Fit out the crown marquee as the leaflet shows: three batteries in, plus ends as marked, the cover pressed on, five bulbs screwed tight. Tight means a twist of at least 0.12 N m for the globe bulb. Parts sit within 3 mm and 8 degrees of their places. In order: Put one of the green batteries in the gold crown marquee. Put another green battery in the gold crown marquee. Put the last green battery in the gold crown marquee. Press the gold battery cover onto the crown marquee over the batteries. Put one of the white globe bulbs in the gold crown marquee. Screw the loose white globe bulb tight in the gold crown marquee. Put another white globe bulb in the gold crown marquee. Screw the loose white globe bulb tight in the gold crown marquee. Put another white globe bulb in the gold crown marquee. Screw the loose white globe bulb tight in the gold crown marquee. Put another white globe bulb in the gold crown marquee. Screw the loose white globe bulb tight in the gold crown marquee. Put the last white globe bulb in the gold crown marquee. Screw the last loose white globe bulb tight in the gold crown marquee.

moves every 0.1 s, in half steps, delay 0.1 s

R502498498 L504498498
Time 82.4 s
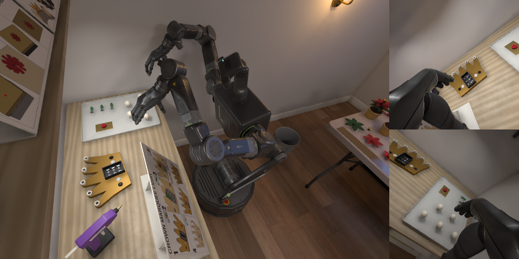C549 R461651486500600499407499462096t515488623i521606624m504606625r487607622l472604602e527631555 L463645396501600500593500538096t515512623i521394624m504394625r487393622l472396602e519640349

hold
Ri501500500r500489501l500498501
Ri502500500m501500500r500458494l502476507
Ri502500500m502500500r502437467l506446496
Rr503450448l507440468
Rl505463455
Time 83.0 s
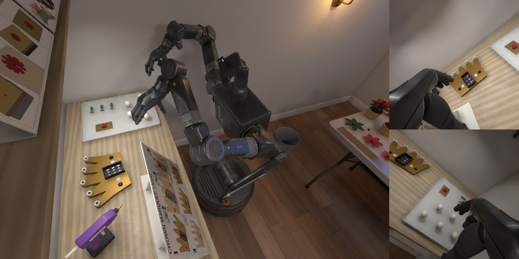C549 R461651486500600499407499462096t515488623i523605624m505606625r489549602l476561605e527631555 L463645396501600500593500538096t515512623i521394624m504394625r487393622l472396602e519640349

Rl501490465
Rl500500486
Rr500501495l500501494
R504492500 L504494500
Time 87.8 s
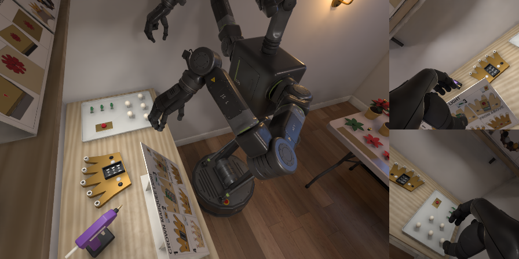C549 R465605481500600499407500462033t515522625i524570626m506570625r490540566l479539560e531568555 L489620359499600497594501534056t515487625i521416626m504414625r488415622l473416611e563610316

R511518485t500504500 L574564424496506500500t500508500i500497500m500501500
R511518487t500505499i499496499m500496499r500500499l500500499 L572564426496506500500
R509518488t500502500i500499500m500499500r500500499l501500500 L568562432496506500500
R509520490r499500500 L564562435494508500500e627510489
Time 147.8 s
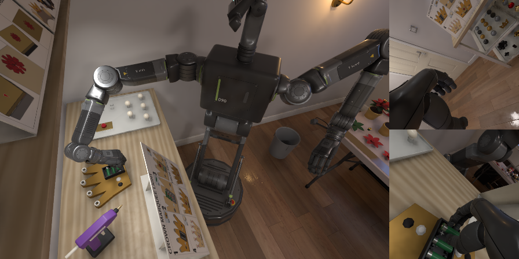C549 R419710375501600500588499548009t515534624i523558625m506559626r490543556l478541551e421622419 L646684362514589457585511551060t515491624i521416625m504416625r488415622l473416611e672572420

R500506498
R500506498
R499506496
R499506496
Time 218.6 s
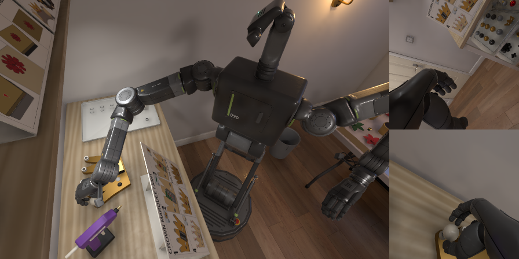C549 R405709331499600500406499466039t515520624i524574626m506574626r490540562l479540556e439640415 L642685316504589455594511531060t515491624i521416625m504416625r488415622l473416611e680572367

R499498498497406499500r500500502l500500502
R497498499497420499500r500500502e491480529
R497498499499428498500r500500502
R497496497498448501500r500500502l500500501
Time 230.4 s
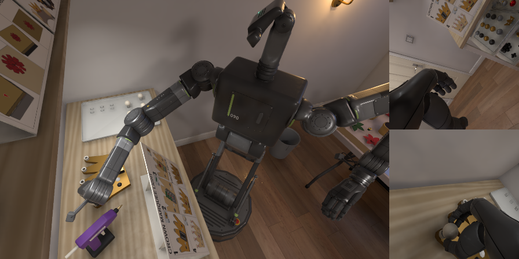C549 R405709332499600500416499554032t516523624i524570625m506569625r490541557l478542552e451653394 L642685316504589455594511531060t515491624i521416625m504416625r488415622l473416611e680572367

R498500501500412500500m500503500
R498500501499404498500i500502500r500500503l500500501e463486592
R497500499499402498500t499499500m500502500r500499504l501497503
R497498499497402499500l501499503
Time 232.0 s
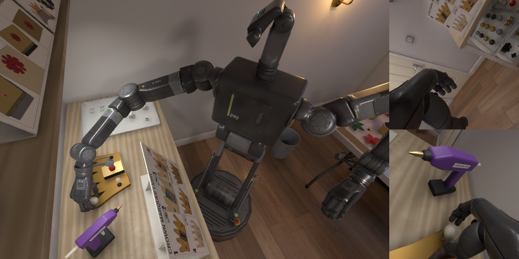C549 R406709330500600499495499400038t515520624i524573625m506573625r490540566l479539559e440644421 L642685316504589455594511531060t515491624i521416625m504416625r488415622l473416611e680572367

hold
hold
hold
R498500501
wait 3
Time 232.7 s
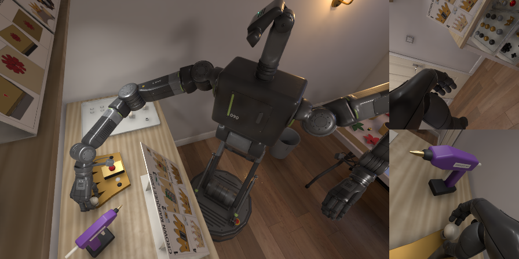C549 R406709331500600499495499400038t515520624i524573626m506573625r490540566l479539559e440644422 L642685316504589455594511531060t515491624i521416625m504416625r488415622l473416611e680572367

R497500499t500505500i499494500m500495500
R497500497
R497500497i500494500m500495500
R497500497t500501500i500500499m500495500
R497500499500502500500t500499500i500501500m500495500
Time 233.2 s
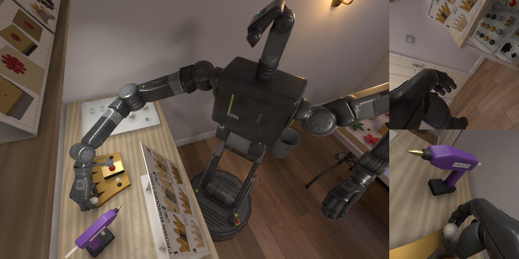C549 R405709330500600499495499400030t515523624i524568626m506568626r490540566l479539559e440644421 L642685316504589455594511531060t515491624i521416625m504416625r488415622l473416611e680572367

R497500499500506500500t500504499i499496499m500499499
R498502501500528500500t501512498i499493499m500497498r500500497l500500498
R498502501502552499500t500511498
R500500500500564500500t501511498m500496499r500500497l501500497e501504521
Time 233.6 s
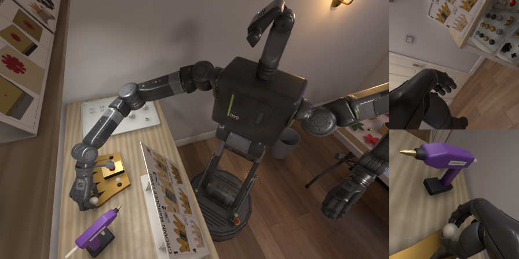C549 R405709331500600500470500405028t515524624i524568625m506567625r490540563l479539558e439643423 L642685316504589455594511531060t515491624i521416625m504416625r488415622l473416611e680572367

R499500498500570500500t501512497i499492498m500495498r500500497e511530513
R499500498500576500500t502514497m500494498r500500497l501501498e522552501
R499502498500584500500t502516496i499490498m500493498r500500497l500500498e526558484
R499500498500592500500m500493498r500500497l500500498
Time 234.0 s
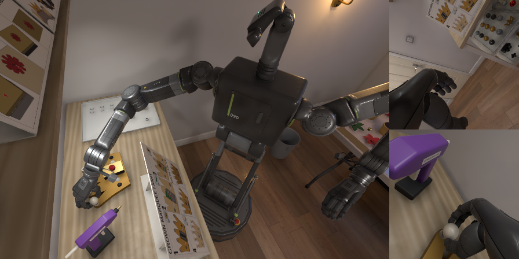C549 R405709331500600499424499435027t514525624i524567626m506567625r490540560l479540555e443651424 L642684316504589455594511531060t515491624i521416625m504416625r488415622l473416611e680572367

R499500498502598499500l500500498
R499502498502602499500r500501497l500501498
R500502500503602501500
R503502501503600501500
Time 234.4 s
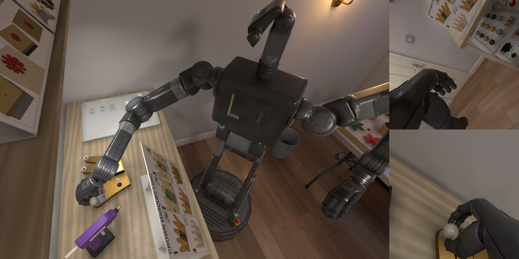C549 R405709331499600499400499502027t514525624i524567626m506567625r491541557l479541552e448658411 L642685316504589455594511531060t515491624i521416625m504416625r488415622l473416611e680572367

R503502501502580499500t503517496r499501499l500501499e525504423
R503502501502540499500
hold
Rt503516496r500502499l500501499
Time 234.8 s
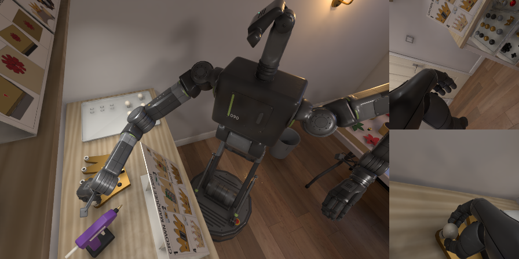C549 R405709332499600500404499528027t515525624i525567626m506567625r490542556l478542552e451659401 L642685315504589455594511531060t515491624i521416625m504416625r488415622l473416611e680572367

hold
Rt502512497i498492498m500495498r500501500
Rt500504499i499497499m500498499r500499500l500499500
Rt499500500i500501500m500501500l500499501
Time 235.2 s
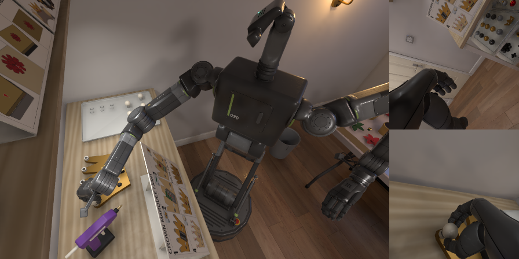C549 R405709332499600500404499528029t516524624i524568626m506567625r490542556l478542551e451659401 L642685316504589455594511531060t515491624i521416625m504416625r488415622l473416611e680572367

Rt499499500i500501500m500501500r500499500
R499500498500494500500t500498500i500501500m500502500
R499500498500460500500t500497500i500502500m500502500
R499500498499424498500t500496500i500505500m500505500r500499502l501500501
R498500501499404498500t500498500r500500504l501498503
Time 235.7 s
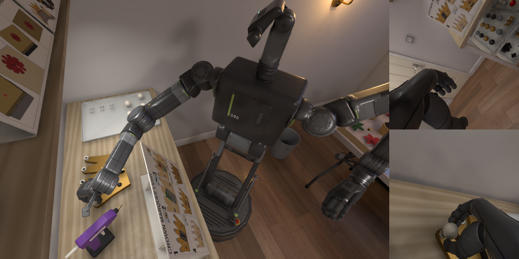C549 R405710331499600500400499510034t515522624i525571626m506570625r490542556l478541552e449659408 L642685315504589455594511531060t515491624i521416625m504416625r488415622l473416611e680572367

R498500501500400500500i499502499r500499503l500499502e471474583
R498500501500398500500r500499506l501498503
R499498498497400499500l501498503
R499498498497408499500r500500504
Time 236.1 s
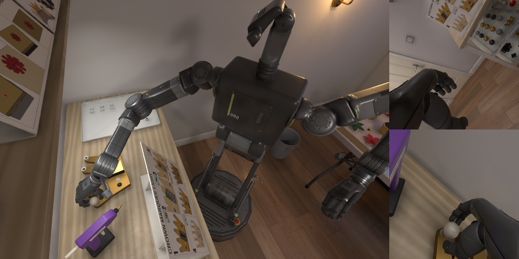C549 R405710331500600501418500442039t515520624i524574625m506574625r490540562l479539555e444653423 L642684316504589455594511531060t515491624i521416625m504416625r488415622l473416611e681572367

R497496499498418501500r500500502l500500502e482466521
R497496497498424501500r500500502
R495498498497426499500l500500501
R497498497499426498500l500500501
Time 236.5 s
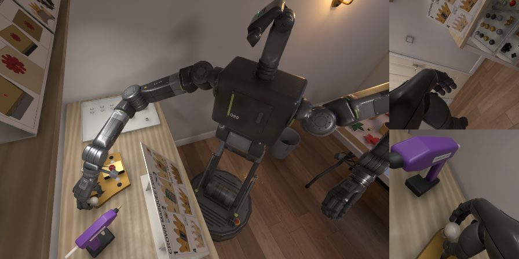C549 R406710331500600500471500404039t515520624i524574625m506574625r490540566l479538558e442648425 L642685316504589455594511531060t515491624i521416625m504416625r488415622l473416611e680572367

R498496494497446499500l500500501
R501498496498474501500
Rl500501501
hold
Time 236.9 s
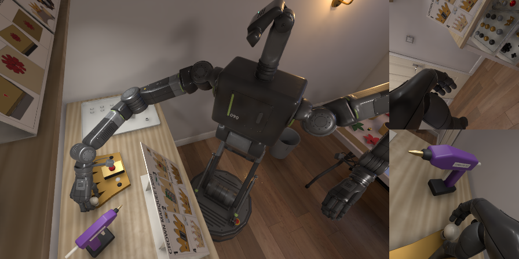C549 R406709330500600499495499400039t515520624i524574625m506574625r490540566l478538559e442649421 L642685316504589455594511531060t515491624i521416625m504416625r488415622l473416611e680572367

hold
R498500501t500503500i500498500m500497500
Rt500505500i500496500m500495500
R497500499m500495500
Rt500504500i500496500m500495500
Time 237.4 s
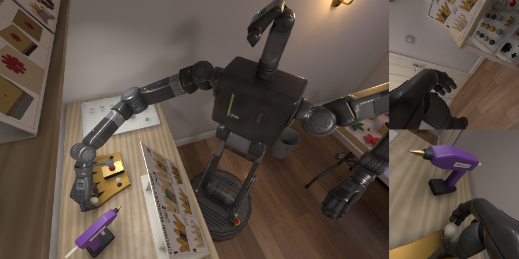C549 R405709331500600499495499400032t515524624i524571625m506570625r490540566l478539560e442649421 L642685316504589455594511531060t515491624i521416625m504416625r488415622l473416611e680572367

Rt499499500i500496500m500500499
R497500499500506500500i500496500m500501500
R497500499502532499500t500503499i499500500m500498499
R498502501502558499500t501511498i499498499m500494499r500500498l501500498e504514524
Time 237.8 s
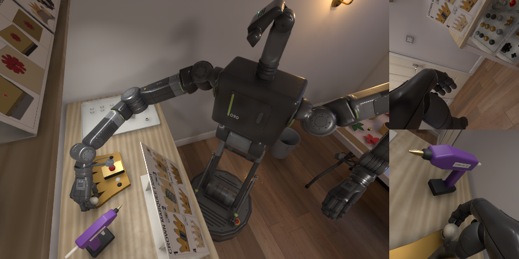C549 R405709331500600499491499400031t515523624i524568625m506570625r490540566l478539560e442648422 L642685316504589455594511531060t515491624i521416625m504416625r488415622l473416611e680572367

R500500500500574500500t501510498m500495499r500500497e518540519
R499502498500584500500t501509498i500496499m500495499l501500497e531562504
R499502498500592500500t501511498i500494499m500494498r500500497
R499502498500598500500t501512497m500493498r500500497l501500498e531546468
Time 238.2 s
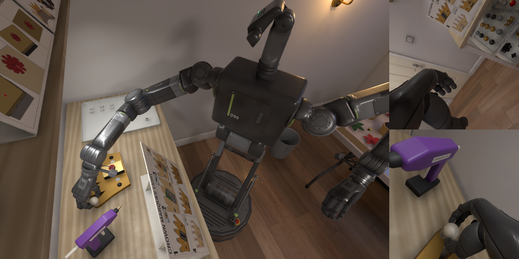C549 R405710331500600499441500419029t515525624i524569625m506568625r490540563l479539557e446658424 L642685316504589455594511531060t515491624i521416625m504416625r488415622l473416611e680572367

R499502498500600500500t502514497i499493499m499492498r500500497l500500498
R499502498500602500500t502516496i499492498m499492497r500500497l500500498
R497502499503602501500l500500498
R498502501504602501500r500501497l500501498
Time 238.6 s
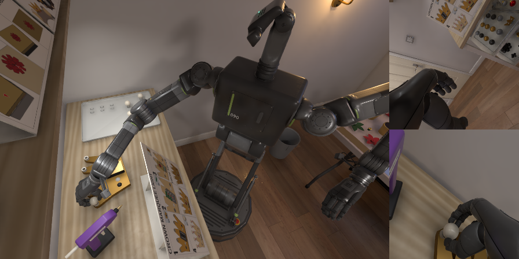C549 R405710331500600498402499478027t515525624i524568625m506567625r491540560l479539554e453665411 L642685316504589455594511531060t515491624i521416625m504416625r488415622l473416611e681572367

R498502501502588499500t502517496m500493498l500501498
R500502500502554499500
Rr499501499l500501499
hold
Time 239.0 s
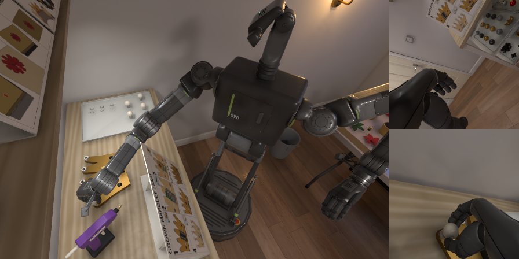C549 R405710331499600499404499529027t515526624i524568625m506567625r491541557l479540552e457665399 L642685315504589455594511531060t515491624i521416625m504416625r488415622l473416611e680572367

hold
Ri498493498r500502499l500501499
R498500501e485486505
Re474472510
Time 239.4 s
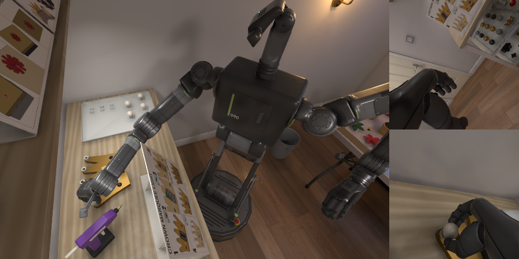C549 R405710331499600500404499528027t516526624i524568625m506567625r490542556l478542551e456664399 L642685316504589455594511531060t515491624i521416625m504416625r488415622l473416611e680572367

Re469464509
Re470462506
Re472462506
Re474460503
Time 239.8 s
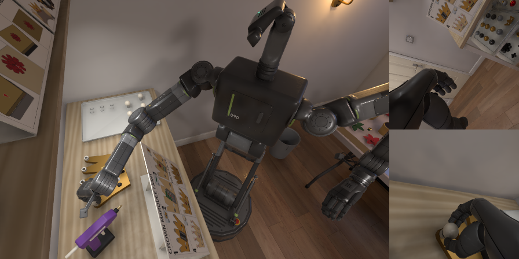C549 R405710331499600500404499528027t516526624i524568625m506567625r490543556l478542551e450656401 L642685316504589455594511531060t515491624i521416625m504416625r488415622l473416611e680572367

Re477462502
Re478460499
Re480458497
Re483458495
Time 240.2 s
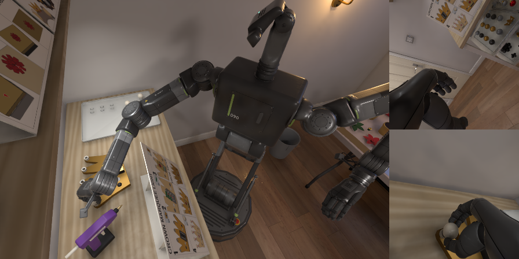C549 R405710331499600500404499528027t516526624i524568625m506567625r490543556l478542551e445648401 L642685316504589455594511531060t515491624i521416625m504416625r488415622l473416611e680572367

Re485458493
Re487458492
Re491468493
hold
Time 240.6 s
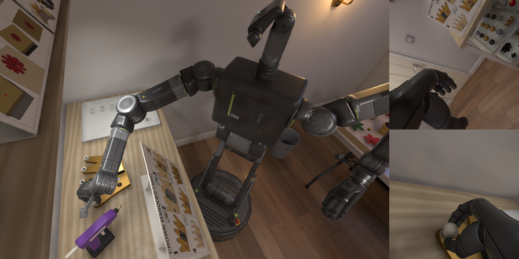C549 R405710331499600500404499528027t516526624i524568625m506567625r490543556l478542551e443640399 L642685316504589455594511531060t515491624i521416625m504416625r488415622l473416611e680572367

hold
Rt501515496
Rt500507498i500496499m500497499
Rt500499500i500501500m500501500
hold
R500500500500492500500t500499500i500502500m500502500
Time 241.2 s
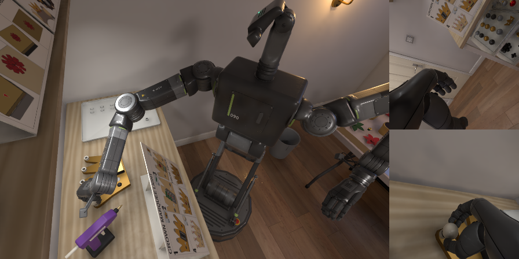C549 R405710332499600500404499528031t516524624i524569625m506568625r490543556l478542551e443640399 L642685316504589455594511531060t515491624i521416625m504416625r488415622l473416611e680572367

R500502500500458500500t500499500i500502500m500502500
R498502501500420500500t500497500i500503500m500504500
R498500501500400500500m500503500e472476582
R500498500499394498500i500501500m500503500r500499502l500499501
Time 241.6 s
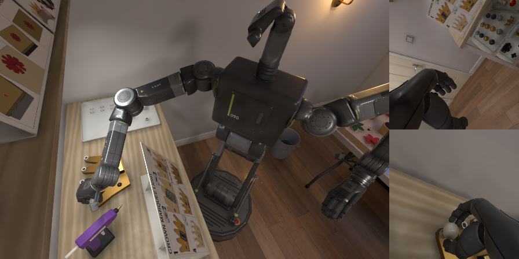C549 R405710332499600501402499482036t516521624i524573625m506572625r490543556l478542551e439637411 L642685316504589455594511531060t515491624i521416625m504416625r488415622l473416611e680572367

R503498497497396499500t499499500r500497503l501497503
R503500497497398499500r500499505l500499504e488472549
R501500497497414499500r500499503l500499503
R497496497498432501500r500500502l500500502
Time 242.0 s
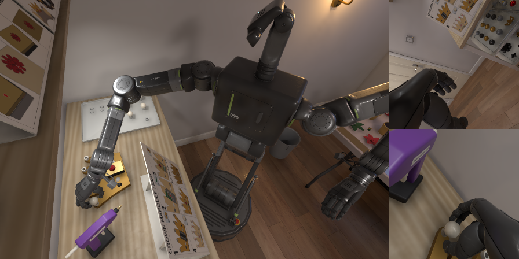C549 R405710331500600500436500423038t515521624i524573625m506573625r490541560l478540555e437632421 L642684316504589455594511531060t515491624i521416625m504416625r488415622l473416611e680572367

R499498496498442501500r500500502l500500502
R499496496497452499500r500500502l501500502
R499498496500472500500r500500502
R499498498500490500500r500500502l500500502
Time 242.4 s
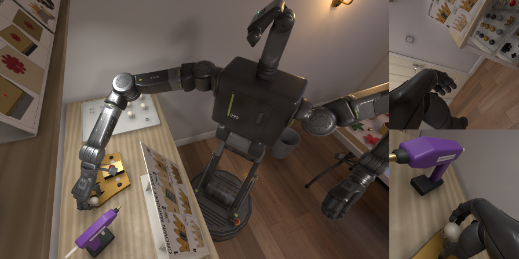C549 R405710331500600499465499406038t515520624i524573625m506573625r490541563l479540557e436632422 L642685316504589455594511531060t515491624i521416625m504416625r488415622l473416611e680572367

Ri500501500r500500502l500500502
Rr500500502
hold
Rr500499501l501499501
R499500498t500504500i500497500m500496500
R499500496t500505500i500496500m500495500
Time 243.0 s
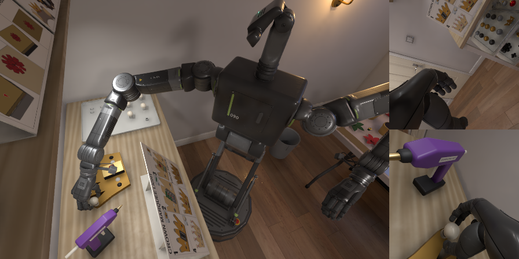C549 R405710331500600499465499406037t515521624i524573625m506573625r490540566l479539559e436632422 L642685316504589455594511531060t515491624i521416625m504416625r488415622l473416611e680572367

R497500497t500505500i500496500m500495500
R497498497t500504500i500496500m500495500
Rt500499500i500496500m501500500
R499498496500502500500i500499501
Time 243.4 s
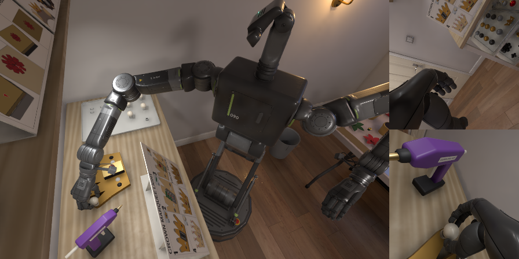C549 R405710331500600499465499406030t515524625i524569625m506568626r490540566l479539560e436632421 L642685316504589455594511531060t515491624i521416625m504416625r488415622l473416611e680572367

R499500498500508500500t500507499i499499500m500497499
R500500500500526500500t501515497i499497499m499494498r500500497l500500498
R499498498500542500500t501512497l501500497
R499498496500546500500t501512497i499495498m500494498r500500497
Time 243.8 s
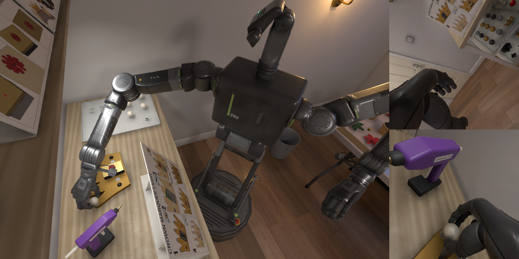C549 R405710331500600499450499413028t515525624i524569625m506568625r490540564l479539558e436631421 L642685316504589455594511531060t515491624i521416625m504416625r488415622l473416611e680572367

R499498496500544500500t501512497i499494498m500493498r500500497l501501497e500498489
R499498496500542500500t501513497r500500497
R499498498500542500500t501515497m500493498r500500497l500500498
R499500498500540500500t502516496i500494499m500492497r500500497l500500498
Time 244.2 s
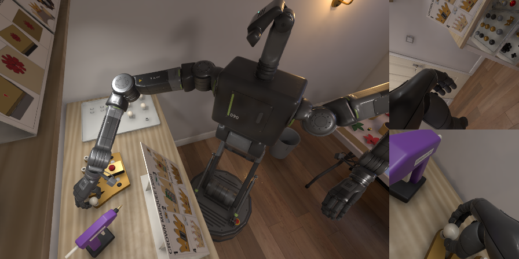C549 R404710331500600499426499432028t515525624i523568625m506568625r490540560l479540555e437632419 L642685316504589455594511531060t515491624i521416625m504416625r488415622l473416611e680572367

R499500498500540500500t502517496i499493499l500500498
R500500500500540500500t502517495r500501498l500501498
R500500500500540500500i499493498
R500500500502540499500l500501499
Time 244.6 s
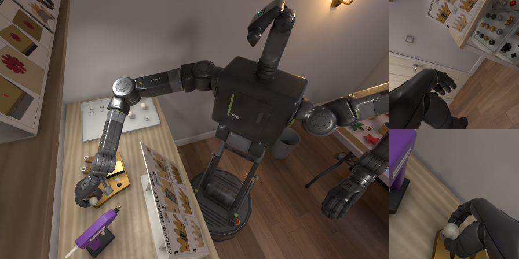C549 R404710331499600499410499456028t515526624i523568625m506568625r491541558l479540552e437634416 L642685316504589455594511531060t515491624i521416625m504416625r488415622l473416611e680572367

R500500500502540499500m499491497r499501499l500501499e505502466
R500500500500540500500
R500500500500540500500
R500498500502542499500m500491497r500501499l500501499
